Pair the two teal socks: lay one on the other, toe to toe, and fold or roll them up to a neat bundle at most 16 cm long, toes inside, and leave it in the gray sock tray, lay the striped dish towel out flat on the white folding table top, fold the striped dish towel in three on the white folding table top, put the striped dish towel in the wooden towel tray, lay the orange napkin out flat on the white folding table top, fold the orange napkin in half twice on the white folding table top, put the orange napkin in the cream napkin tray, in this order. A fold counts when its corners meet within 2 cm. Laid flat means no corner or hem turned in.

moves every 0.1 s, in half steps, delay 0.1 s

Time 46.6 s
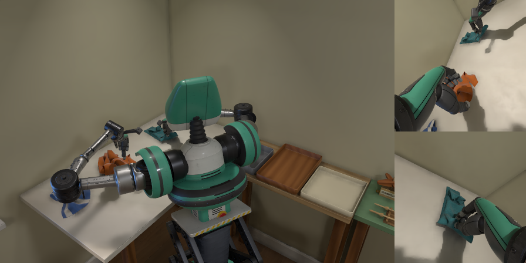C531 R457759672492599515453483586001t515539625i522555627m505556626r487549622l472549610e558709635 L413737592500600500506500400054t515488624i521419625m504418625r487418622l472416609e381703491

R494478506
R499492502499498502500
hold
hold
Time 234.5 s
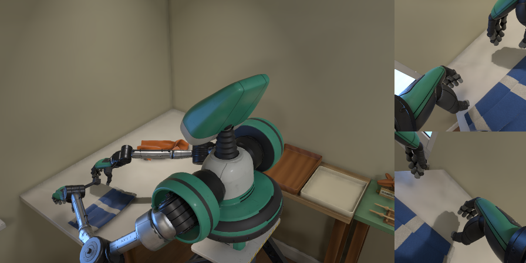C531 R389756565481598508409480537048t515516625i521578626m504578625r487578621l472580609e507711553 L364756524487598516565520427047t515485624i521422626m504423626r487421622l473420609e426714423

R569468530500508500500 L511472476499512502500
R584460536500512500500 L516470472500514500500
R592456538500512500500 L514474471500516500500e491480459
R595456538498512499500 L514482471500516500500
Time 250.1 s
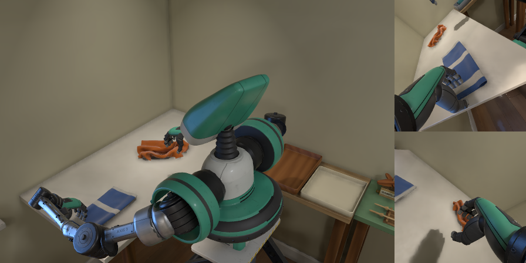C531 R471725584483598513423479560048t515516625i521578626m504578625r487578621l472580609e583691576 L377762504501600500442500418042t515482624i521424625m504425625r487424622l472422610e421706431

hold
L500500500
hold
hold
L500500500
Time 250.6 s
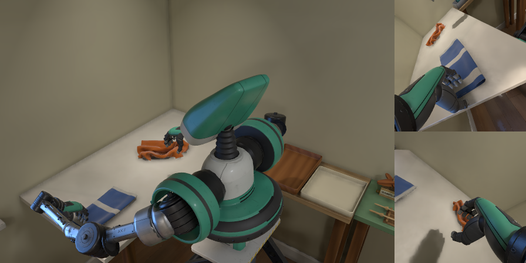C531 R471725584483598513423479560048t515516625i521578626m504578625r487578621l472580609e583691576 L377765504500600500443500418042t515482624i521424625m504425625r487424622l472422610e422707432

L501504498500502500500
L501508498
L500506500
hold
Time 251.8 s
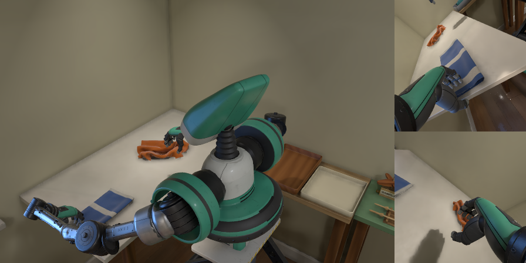C531 R471725584483598513423479560048t515516625i521578626m504578625r487578621l472580609e583691576 L373767499503600504442505419043t515482624i521424625m504424625r487424622l472422610e421706433

L484508480518500488500i499502500m500501501
L486508484518500488500
L492506487514500490500
L500504493m500503500
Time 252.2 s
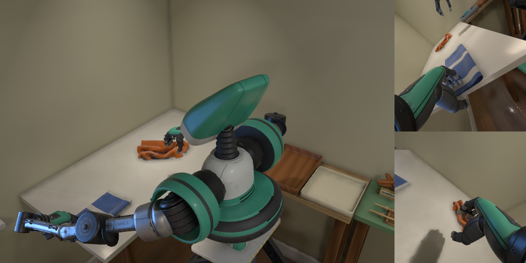C531 R471725584483598514423479560048t515516625i521578626m504578625r487578621l472580609e583691576 L370768495513597519443523421043t515482624i520426625m504423626r487424622l472422610e420700443

Li501499500
Lm500503499
hold
hold
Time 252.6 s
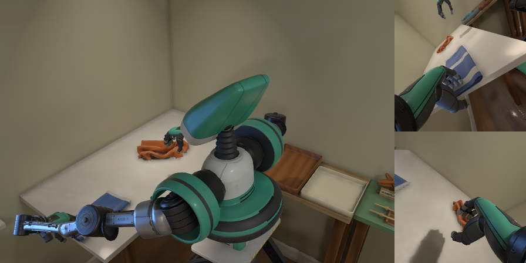C531 R471725584483598513423479560048t515516625i521578626m504578625r487578621l472580609e583691576 L370768495514597519443523421042t515482624i521425625m504424626r487424622l472422610e420699444

Le501480524
hold
L498502499502500504500
Lm500502500
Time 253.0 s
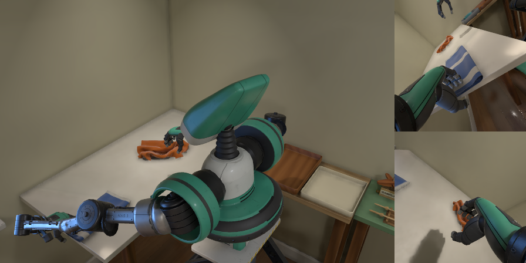C531 R471725584483598513423479560048t515516625i521578626m504578625r487578621l472580609e583691576 L370768495513597519443523421042t515482624i521425625m504425625r487424622l472422610e420696447

L498502499502500501500
hold
hold
hold
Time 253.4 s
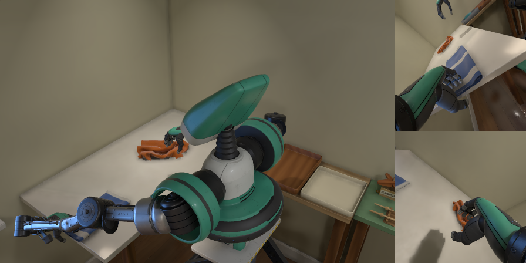C531 R471725584483598513423479560048t515516625i521578626m504578625r487578621l472580609e583691576 L370768495512597521443524422042t515482624i521425625m504425625r487424622l472422610e420695448

Li499500500
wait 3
L496502500499498502500
L492500502501498503500
L489500502502498504500e499520473
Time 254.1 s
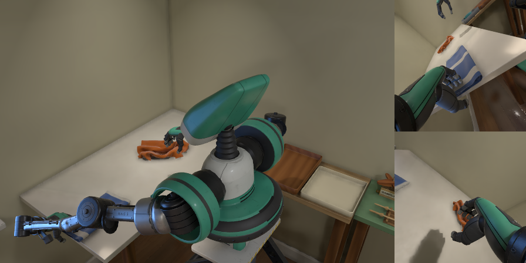C531 R471725584483598513423479560048t515516625i521578626m504578625r487578621l472580609e583691576 L370768495511597521443524421042t515482624i520425625m504425625r487424622l472422610e420695448

L489498502502498504500i501500500m500501500e499530461
L492492502502498504500
L496490502502498504500
L502486501504500505500m500499500
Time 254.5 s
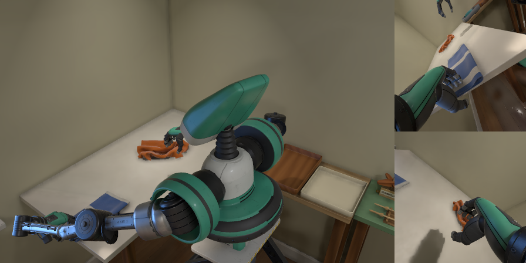C531 R471725584483598513423479560048t515516625i521578626m504578625r487578621l472580609e583691576 L367767496508597522443523421041t515482624i521425625m504426625r487424622l472422610e420700441

L510484499
L514486497502500504500
L513488499m500499500
L510492499502502501500
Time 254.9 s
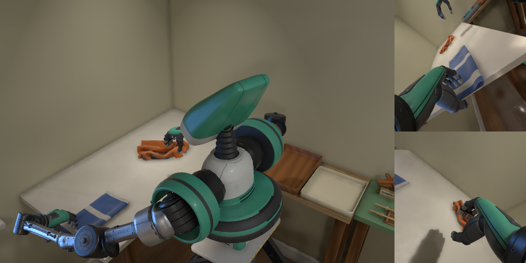C531 R471725584483598513423479560048t515516625i521578626m504578625r487578621l472580609e583691576 L369764495505597524442522421042t515482624i521425625m504425625r487424622l472422610e421707430

L507496500
L503498499
hold
hold
hold
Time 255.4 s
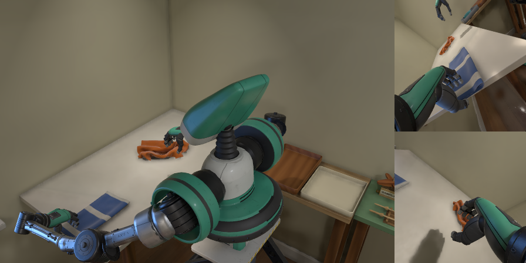C531 R471725584483598513423479560048t515516625i521578626m504578625r487578621l472580609e583691576 L370763495505597524442523422042t515482624i521425625m504425625r487424622l472422610e422708427

L500508500502496501500
L500516500504494500500
L500520500506494502500
L500518500506494502500
L500510500
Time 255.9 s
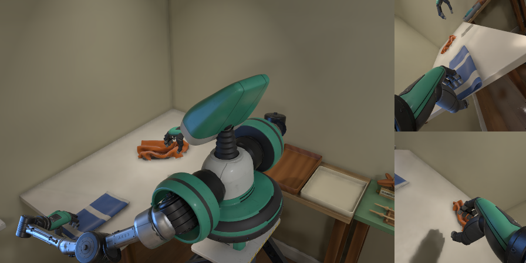C531 R471725584483598513423479560048t515516625i521578626m504578625r487578621l472580609e583691576 L370766496504596527444525421042t515482624i521425625m504425625r487424622l472422610e423710426

L501504498
hold
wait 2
L501502498499500502500
L501504498501502503500
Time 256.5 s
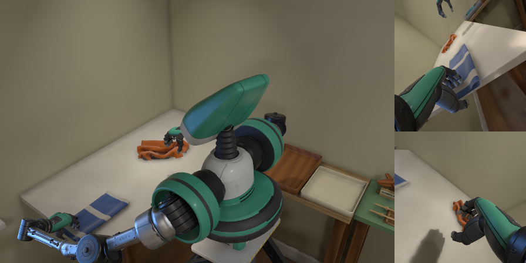C531 R471725584483598513423479560048t515516625i521578626m504578625r487578621l472580609e583691576 L370768496503596528445525420042t515482624i521425625m504425625r487424622l472422610e423711425

L499504497
L496504495
L495504492i500501500
L494504491
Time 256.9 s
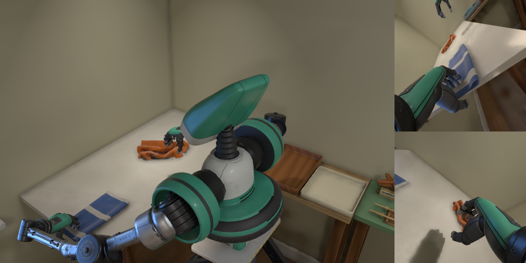C531 R471725584483598513423479560048t515516625i521578626m504578625r487578621l472580609e583691576 L370768495502596529444525421043t515482624i521423625m504425625r487424622l472422610e423711426

L494504491i500504500
L495504492
L496504495i500505500
L498504496i500506500
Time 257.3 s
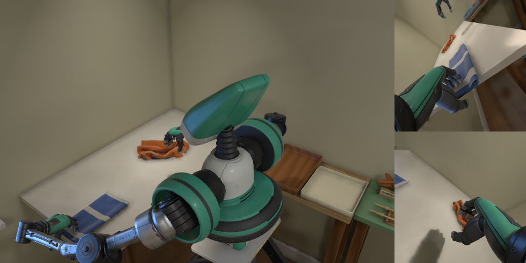C531 R471725584483598513423479560048t515516625i521578626m504578625r487578621l472580609e583691576 L369768494502596529444526421044t515482624i521422626m504425625r487424622l472422610e423710426

hold
Li499506499
hold
Li500506499
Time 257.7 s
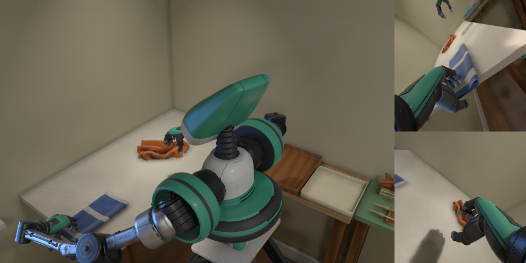C531 R471725584483598513423479560048t515516625i521578626m504578625r487578621l472580609e583691576 L369768494502596529444526421043t515482624i521424626m504425625r487424622l472422610e423710426

hold
hold
L498504496502500497500
L496504495507502493500
L495504497511502490500
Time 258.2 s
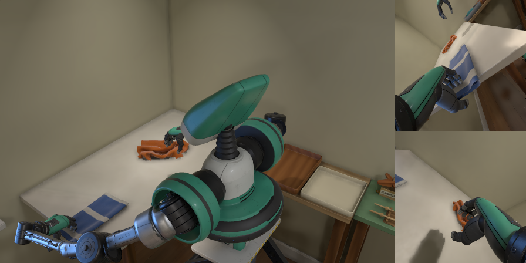C531 R471725584483598513423479560048t515516625i521578626m504578625r487578621l472580609e583691576 L369768493504595531445528422042t515482624i521426625m504425625r487424622l472422610e423710427

L497502501514502490500
L502500508509502494500
L508498517
L512498522500500500500i500498500
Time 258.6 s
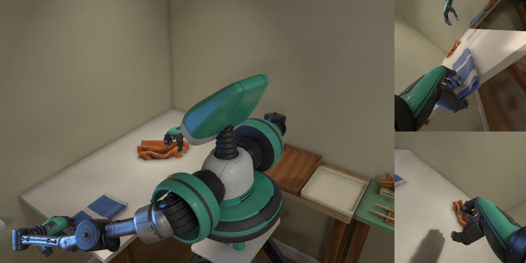C531 R471725584483598513423479560048t515516625i521578626m504578625r487578621l472580609e583691576 L369769495510592538445537425040t515482624i521429625m504425625r487424622l472422610e421705436

L513498520i500496500
L509496515496498502500
L505494510491498506500
L505490508485498509500
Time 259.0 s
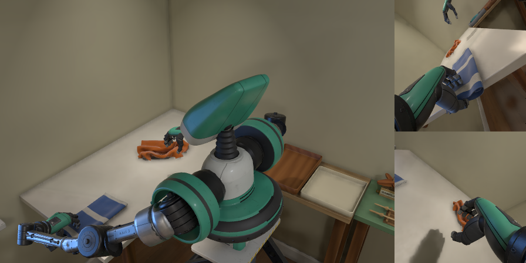C531 R471725584483598513423479560048t515516625i521578626m504578625r487578621l472580609e583691576 L371768498509593536446535424042t515482624i521425625m504425625r487424622l472422610e423709433

L504486505481498511500
L503488502482496512500
L502490501485496512500
L502494501487498508500
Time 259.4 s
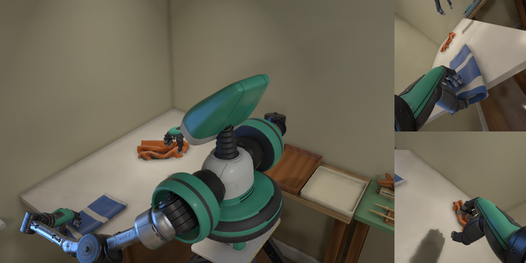C531 R471725584483598513423479560048t515516625i521578626m504578625r487578621l472580609e583691576 L371766499500597524445520419042t515482624i521425625m504425625r487424622l472422610e423711426

L499494502491500506500
L497496501495500504500
L500498500
hold
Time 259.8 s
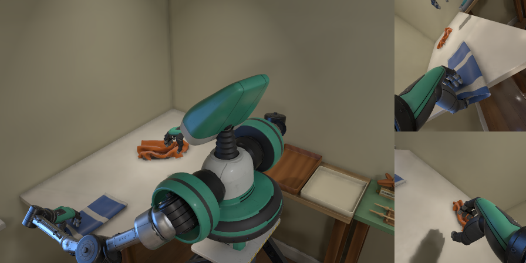C531 R471725584483598513423479560048t515516625i521578626m504578625r487578621l472580609e583691576 L371765499496598518445512418042t515482624i521425625m504425625r487424622l472422610e423711424

hold
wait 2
L496496495503498502500t500503500i500497501m500497500r500497500l500497500
L494496491507498504500t500508500i500491501m500491500r500491500l501494500
L493502488512500503500t500514500i500486500m500486500r500486500l500487499
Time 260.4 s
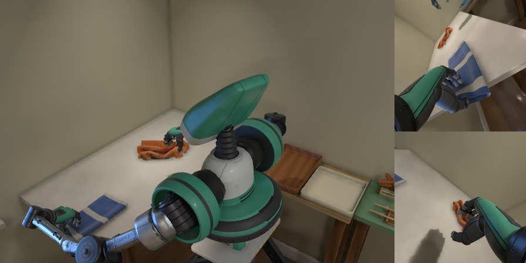C531 R471725584483598513423479560048t515516625i521578626m504578625r487578621l472580609e583691576 L370765498494598520445514417048t515485624i521422626m504421625r487421622l472419610e424711422

L495510490520500499500t500512500i500488500m500488500r500488500l500488498
L497516491523502494500
L499520494523504491500i500497500
L501514498517504492500
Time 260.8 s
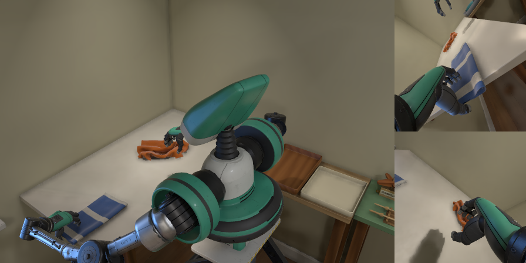C531 R471725584483598513423479560048t515516625i521578626m504578625r487578621l472580609e583691576 L370767497497594533445526421071t515496625i521410626m504410625r487410622l473410609e425713422

L504508500510504495500
L507502507
L511500512501500498500
L512500518
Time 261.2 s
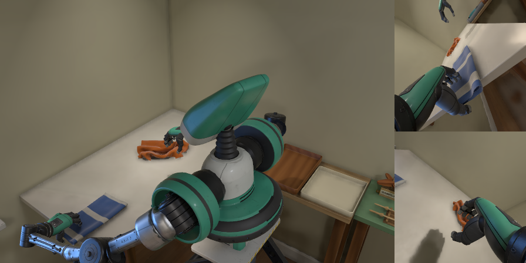C531 R471725584483598513423479560048t515516625i521578626m504578625r487578621l472580609e583691576 L371769498501592540444534424072t515497624i521409626m504410625r487409622l473410609e425714425

L512500518
L511500517498500499500
L507500512
L503498507
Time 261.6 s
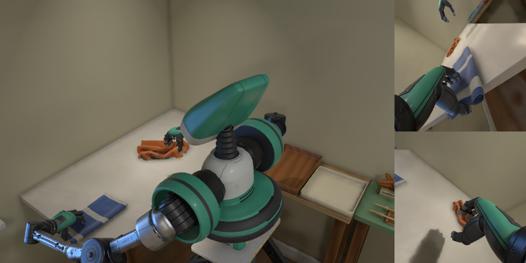C531 R471725584483598513423479560048t515516625i521578626m504578625r487578621l472580609e583691576 L373769502502592539445534424072t515497624i521409626m504410625r487409622l473410609e426715426

L502498501
hold
hold
hold
L502492504494502501500
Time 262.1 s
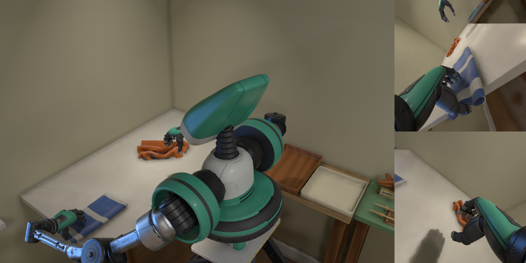C531 R471725584483598513423479560048t515516625i521578626m504578625r487578621l472580609e583691576 L373769502502592539445534424072t515497624i521409626m504410625r487409622l473410609e426715426

L505486508487502501500
L503482509483500504500
L503484509481498507500e489486491
L503486509478496507500
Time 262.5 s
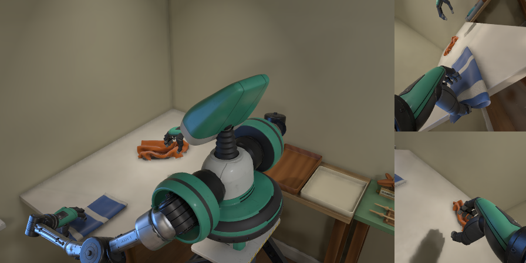C531 R471725584483598513423479560048t515516625i521578626m504578625r487578621l472580609e583691576 L374766503501595532444527422072t515497624i521409626m504410625r487409622l473410609e425714426

L501486506480496506500
L500490504487498501500
hold
hold
